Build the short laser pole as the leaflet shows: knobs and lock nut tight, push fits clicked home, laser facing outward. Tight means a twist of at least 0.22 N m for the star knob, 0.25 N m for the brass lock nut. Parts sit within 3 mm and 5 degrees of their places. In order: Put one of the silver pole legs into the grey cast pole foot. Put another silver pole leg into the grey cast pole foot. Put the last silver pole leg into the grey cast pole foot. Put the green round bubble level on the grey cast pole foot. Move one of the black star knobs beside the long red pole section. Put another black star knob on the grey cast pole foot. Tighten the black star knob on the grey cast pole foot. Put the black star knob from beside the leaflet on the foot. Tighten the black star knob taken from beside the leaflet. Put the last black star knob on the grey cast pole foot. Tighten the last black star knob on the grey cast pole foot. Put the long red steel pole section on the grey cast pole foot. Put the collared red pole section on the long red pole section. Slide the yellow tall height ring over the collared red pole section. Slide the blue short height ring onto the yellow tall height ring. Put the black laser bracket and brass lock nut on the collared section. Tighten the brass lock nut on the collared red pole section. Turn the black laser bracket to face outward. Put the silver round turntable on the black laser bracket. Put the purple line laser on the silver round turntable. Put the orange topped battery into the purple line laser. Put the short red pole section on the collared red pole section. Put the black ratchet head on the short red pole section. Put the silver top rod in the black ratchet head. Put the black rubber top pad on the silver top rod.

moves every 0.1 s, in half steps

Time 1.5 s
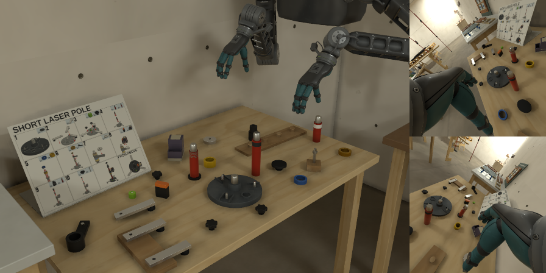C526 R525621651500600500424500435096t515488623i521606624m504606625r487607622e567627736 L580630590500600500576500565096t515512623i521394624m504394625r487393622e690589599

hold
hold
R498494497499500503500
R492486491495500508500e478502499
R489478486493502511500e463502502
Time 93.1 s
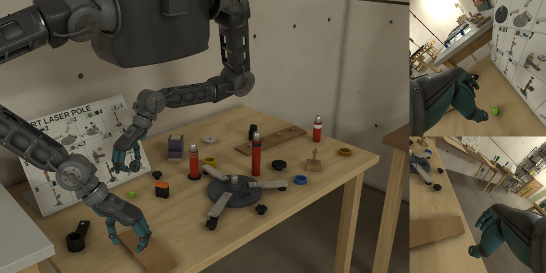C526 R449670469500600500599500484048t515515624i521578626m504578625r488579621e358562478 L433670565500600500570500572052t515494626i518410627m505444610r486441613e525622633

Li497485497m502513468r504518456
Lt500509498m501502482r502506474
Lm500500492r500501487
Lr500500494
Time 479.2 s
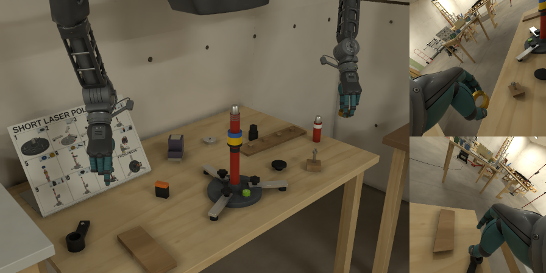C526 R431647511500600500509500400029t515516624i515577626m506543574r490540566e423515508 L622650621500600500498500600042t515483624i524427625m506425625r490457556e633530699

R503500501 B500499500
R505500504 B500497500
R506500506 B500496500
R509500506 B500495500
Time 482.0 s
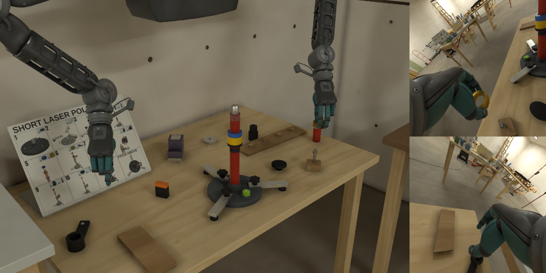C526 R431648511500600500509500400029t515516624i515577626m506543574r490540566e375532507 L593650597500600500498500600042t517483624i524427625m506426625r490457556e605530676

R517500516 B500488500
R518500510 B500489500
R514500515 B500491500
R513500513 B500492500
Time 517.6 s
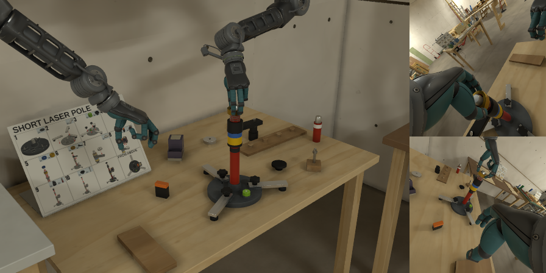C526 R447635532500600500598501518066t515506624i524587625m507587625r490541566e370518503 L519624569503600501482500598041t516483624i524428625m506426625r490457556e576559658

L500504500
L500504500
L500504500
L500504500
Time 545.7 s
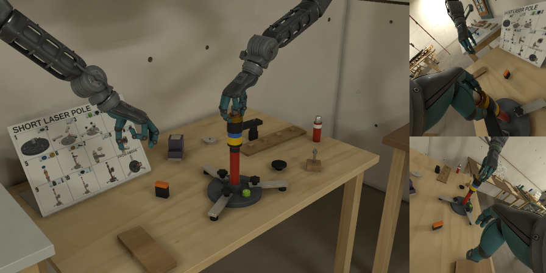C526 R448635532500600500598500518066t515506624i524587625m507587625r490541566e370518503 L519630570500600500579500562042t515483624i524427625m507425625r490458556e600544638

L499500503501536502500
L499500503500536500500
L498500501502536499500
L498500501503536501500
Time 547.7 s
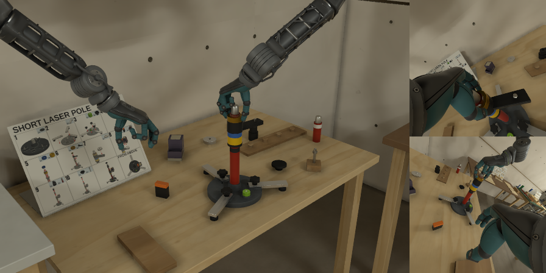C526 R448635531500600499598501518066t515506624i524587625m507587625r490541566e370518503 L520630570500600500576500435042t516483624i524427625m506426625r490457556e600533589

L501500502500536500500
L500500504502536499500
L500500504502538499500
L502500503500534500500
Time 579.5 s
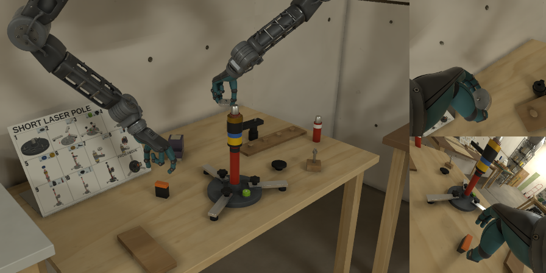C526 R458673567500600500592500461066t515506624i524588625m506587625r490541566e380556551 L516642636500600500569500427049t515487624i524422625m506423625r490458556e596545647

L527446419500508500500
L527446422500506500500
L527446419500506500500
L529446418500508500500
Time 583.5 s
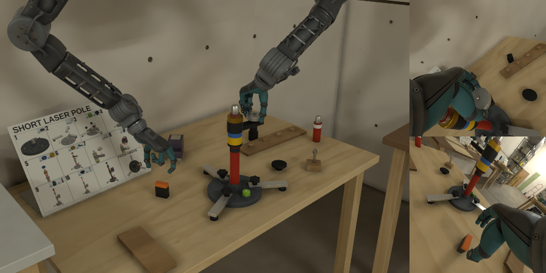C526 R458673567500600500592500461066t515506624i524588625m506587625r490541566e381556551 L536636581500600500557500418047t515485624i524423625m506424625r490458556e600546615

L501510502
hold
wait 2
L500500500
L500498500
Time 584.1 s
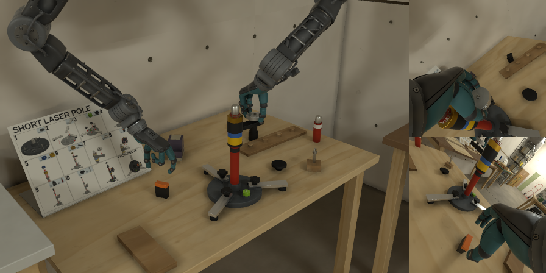C526 R459673567500600500592500461066t515506624i524588625m506587625r490541566e381556551 L536636581500600500557500418046t514485624i524423625m506425625r490458556e600546615

L502498499
L501500497
L501500497
hold
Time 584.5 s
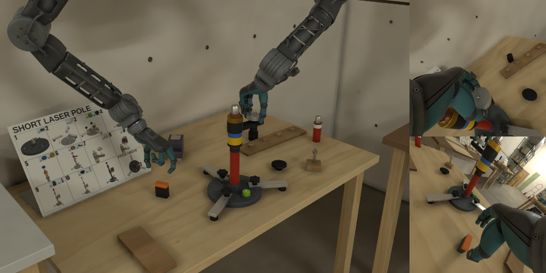C526 R459673567500600500592500461066t515506624i524588625m506587625r490541566e381556551 L536636581500600500557500418046t515485624i524423625m506425625r490458556e600546615

hold
Lt501493500i499504500m500503500
Lt500499500i500500501m500501500
Lt500502500i500498500m500498500
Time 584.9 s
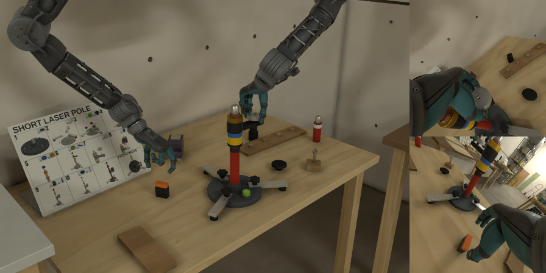C526 R459673567500600500592500461066t515506624i524588625m506587625r490541566e381556551 L536636581500600500557500418048t515486624i524422626m506424625r490458556e600546615

Lt500504500i500496500m500496500
Lt500507500i500493499m500490500r500501502
Lt500505500r500501505
Lt500502500i500497500m500495500r500501505
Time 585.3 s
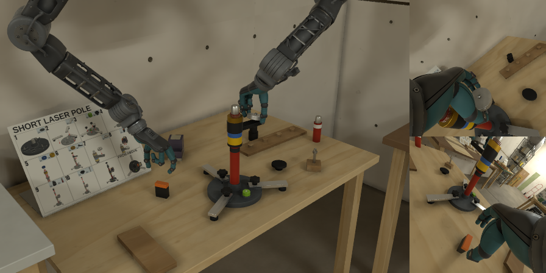C526 R459673567500600500592500461066t515506624i524588625m506587625r490541566e381556551 L536636581500600500557500418062t515492624i524415625m506415625r490459560e600546615

Lr500501506
Lr500501505
hold
Lr500500502
hold
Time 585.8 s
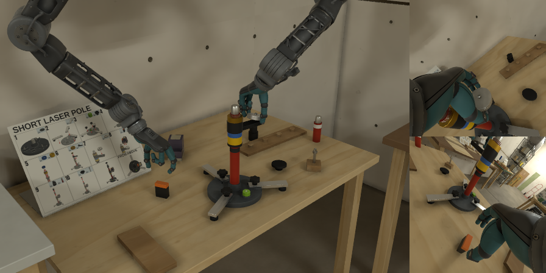C526 R459673567500600500592500461066t515506624i524588625m506587625r490541566e381556551 L536636581500600500557500418062t515492624i524415625m506415625r490460566e600546615

hold
L502500499496500505500t500502500i500498500m500498500
L503500501491500508500
L506500506487500510500
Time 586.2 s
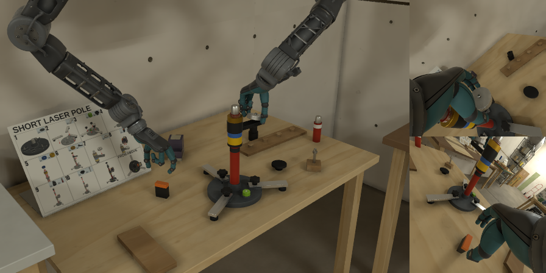C526 R459673567500600500592500461066t515506624i524588625m506587625r490541566e381556551 L536636581496600496557499418065t515493624i524413625m506413625r490460566e600545617

L504500507485500514500
L504500507484500517500
L506498506483500515500
L505498504487500513500
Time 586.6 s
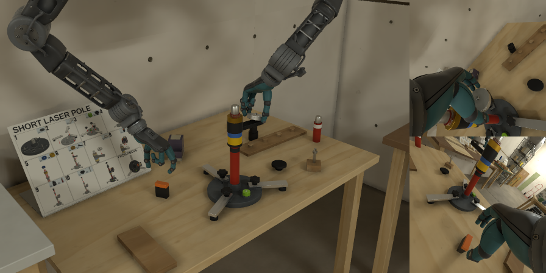C526 R459673567500600500592500461066t515506624i524588625m506587625r490541566e381556551 L537636582485598484557495418065t515493624i524413625m506413625r490460566e602542625

L504500502491500508500
L503500501496500505500
L500500500
L500500500500500500500
hold
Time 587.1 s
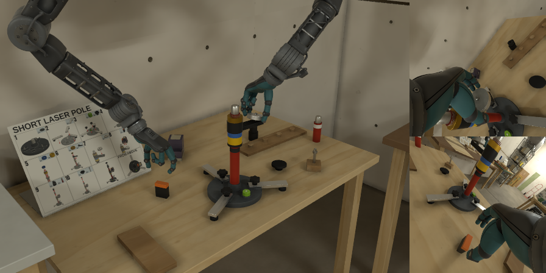C526 R458673567500600500592500461066t515506624i524588625m506587625r490541566e381556551 L537636582482597481557495418065t515493624i524413625m506413625r490460566e603541628

hold
Lt500494500i500505500m500505500
hold
Li500505500m500505500
Lt500496500i500505500m500505500
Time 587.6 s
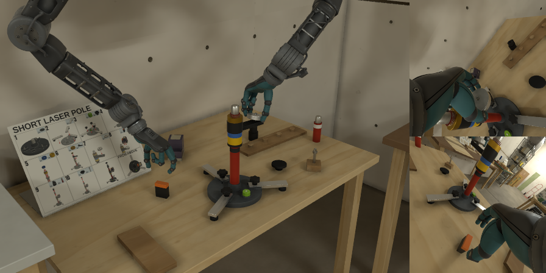C526 R459673567500600500592500461066t515506624i524588625m506587625r490541566e381556551 L537636582482597481557495418056t515488624i524418625m506418625r490460566e603541628

Lt500496500i500505500m500505500
Lt500496500i500505500m500505500
Lt500501500i499500500m500505500
Lt500493499i499503499m500503499r500500499
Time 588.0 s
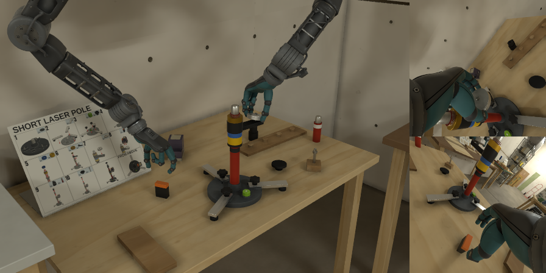C526 R459673567500600500592500461066t515506624i524588625m506587625r490541566e381556551 L537636582482597482557495418051t515488624i524422625m506423626r490460566e603541628

Lt501484498i499506499m500505498r500500497
Lt501478497i499510499m500508498
Lr500500497
Lt501479497i499511499m500511498r500500497
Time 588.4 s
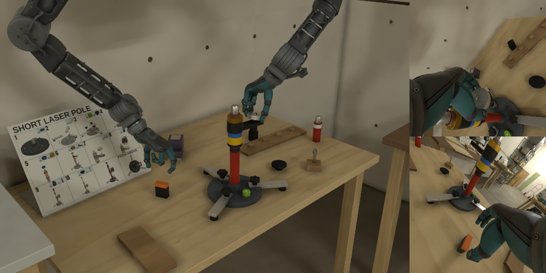C526 R459673567500600500592500461066t515506624i524588625m506587625r490541566e381556551 L537636582482597482557495418047t515485624i524423625m506423625r490460562e603541628

hold
Lr500500497
hold
Lr500499497
L500498500
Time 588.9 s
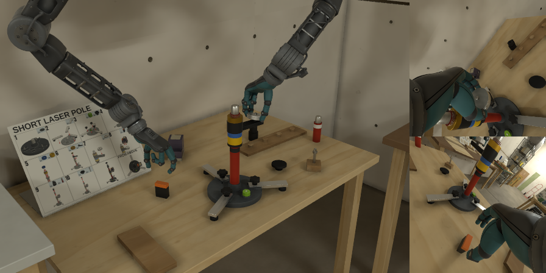C526 R459673567500600500592500461066t515506624i524588625m506587625r490541566e381556551 L537636582482597482557495418047t515485624i524423625m506423625r490460559e603541628

L500496500502500499500
L498494497509500492500r500499499
L496496493517500485500
L494498490522500482500
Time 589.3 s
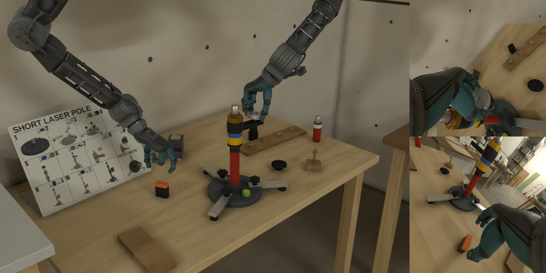C526 R459673567500600500592500461066t515506624i524588625m506587625r490541566e381556551 L537635582488599488557497418047t515485624i524423625m506423625r490458557e602542624

L495500492523500484500r500499499
L497500495514500489500
hold
hold
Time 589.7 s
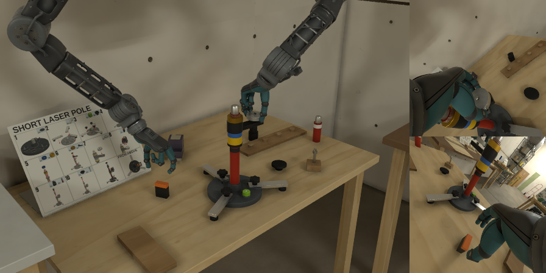C526 R458673567500600500592500461066t515506624i524588625m506587625r490541566e381556551 L536635581496600499557501418047t515485624i524423625m506423625r490457556e600545617

hold
hold
hold
L498500501501500502500
hold
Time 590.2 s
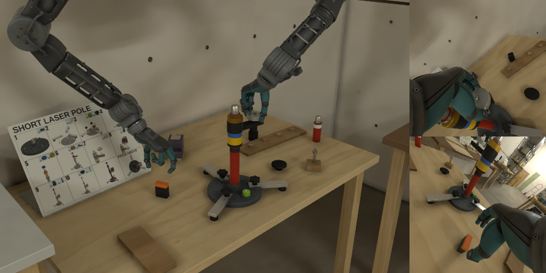C526 R459673567500600500592500461066t515506624i524588625m506587625r490541566e381556551 L536635581496600499557502418047t515485624i524423625m506423625r490457556e600545617

L498502501
L500504500
L500504500
L500504500
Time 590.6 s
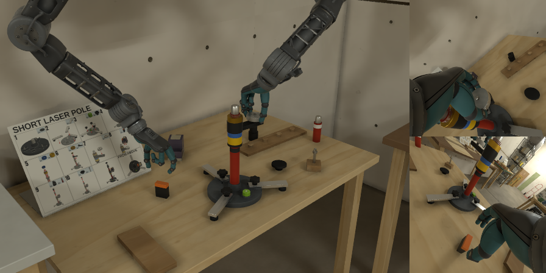C526 R459673567500600500592500461066t515506624i524588625m506587625r490541566e381556551 L536636581496600499557502418047t515485624i524423625m506423625r490457556e600545617

L500506500
L500506500
L500504500
L501504502
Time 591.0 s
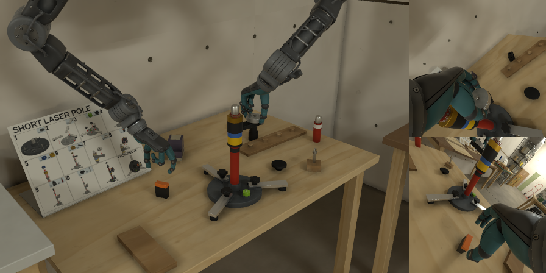C526 R459673567500600500592500461066t515506624i524588625m506587625r490541566e381556551 L536637581496600499557502418047t515485624i524423625m506423625r490457556e600546617

hold
L500502500
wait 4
L500504500
hold
L498506501
hold
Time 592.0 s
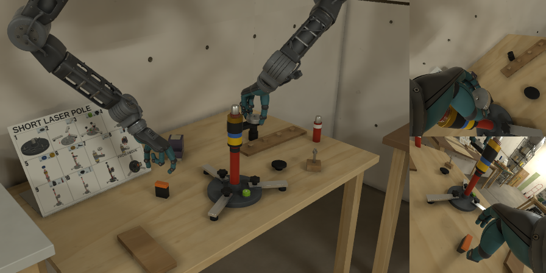C526 R459673567500600500592500461066t515506624i524588625m506587625r490541566e381556551 L536638581496600499557502418046t515485624i524423625m506423625r490457556e600546617

L500506500e500498493
hold
L501506502
hold
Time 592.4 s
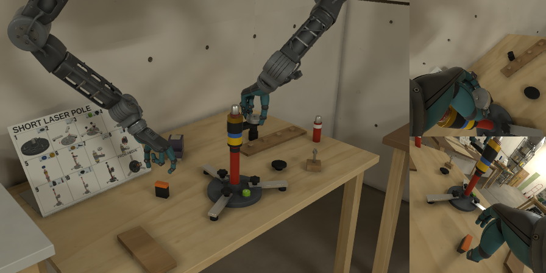C526 R459673567500600500592500461066t515506624i524588625m506587625r490541566e381556551 L536638581496600499557502418046t515485624i524424625m506424625r490457556e600546616

hold
hold
L498504501
L498502501
hold
L500500500
L500498500
hold
L501498502
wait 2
Lt502484498i499508499m500507498
Lt501495500i500503500m500503500
Lt500501500i500499500m500499500
L500498500t500503500i500497500m500497500
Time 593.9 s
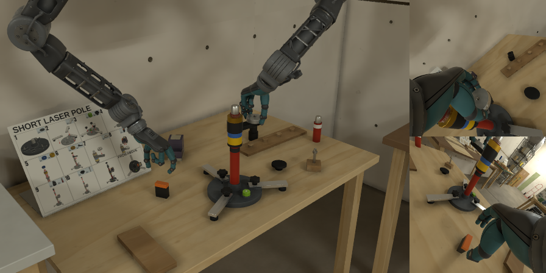C526 R458673567500600500592500461066t515506624i524588625m506587625r490541566e381556551 L536637581496600499557502418050t515487625i524422626m506422626r490457556e600546616

Lt500504500i500495500m500495500
Lt500515499i500483499m500483499r500502504
Lt500513500i500486500m500486500r500503506
Lt500508500r500502508
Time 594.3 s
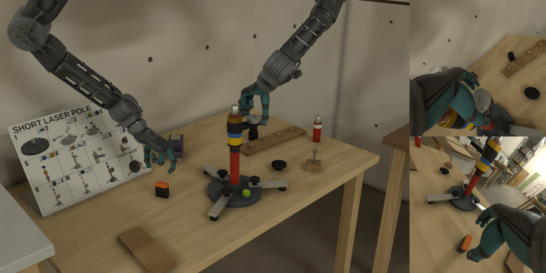C526 R459673567500600500592500461066t515506624i524588625m506587625r490541566e381556551 L536637581496600499557502418079t515500624i524407625m506407626r490460561e600545616

Lt500501500
Lr500500504
Li500501500
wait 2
Ri500501500m500499500
Rt500496501i498505501m499489498
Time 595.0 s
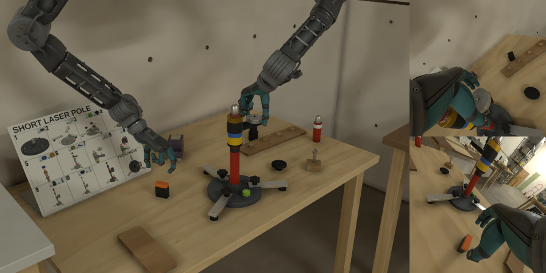C526 R459673567500600500592500461066t515506624i524588625m506587625r490541566e381556551 L536637581496600499557502418078t515500624i524407626m506406626r490460566e600546616

Rt500489500i495512500m499466480
Rt500485499i493515499m500461462
Rt501487498i494511498m501472459
hold
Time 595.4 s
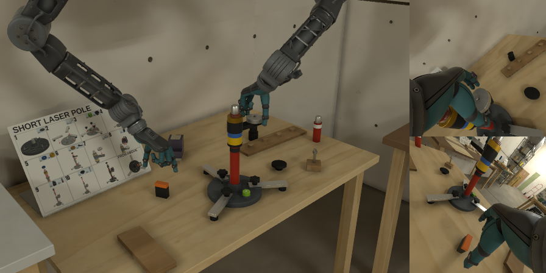C526 R459673567500600500592500461069t515491624i517604624m505546589r490541566e381556551 L536637581496600499557502418078t515500624i524407626m506406626r490460566e600546616

hold
Rm500499494
Rt500499500m500500495
Rt499516501i499489501 L496490505501498497500
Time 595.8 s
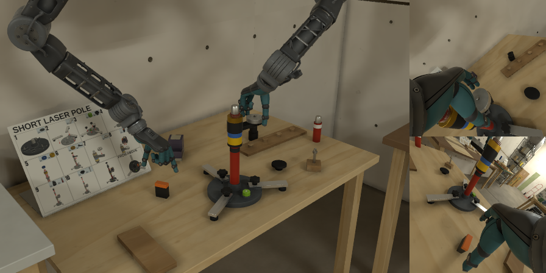C526 R459673567500600500592500461071t515488623i516605624m506543576r490541566e381556551 L536637581496600499557502418078t515500624i524407626m506406626r490460566e600546616

L490472514501496494500
Rt500513501i500487501 L474464530501494494500
Ri500489500 L455474552501488494500
Ri500494500 L441492568501482497500
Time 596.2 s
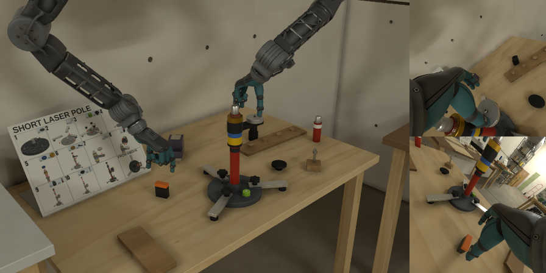C526 R459673567500600500592500461046t515505627i515589626m506543574r490541566e381556551 L531631588500600500561500421078t515500624i524407626m506406626r490460566e601545620

Rt500501498i500496500 L437506570500480500500
R500504500t500497499i500498500 L438518567500478500500
R501508497t500503500i500491500m500500499r500500499 L435526562500476500500
R502514496t500503500i500499500m500501500r500499500 L431534559501476502500
